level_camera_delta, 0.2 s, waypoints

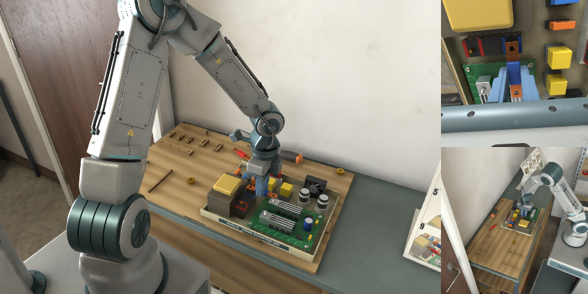R 100 621 679, 0 100 0, 50 0 86, 17. Base. Camera 702, -1 57 82, 100 2 0

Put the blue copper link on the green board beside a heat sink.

R501504499500500500484 B500500500
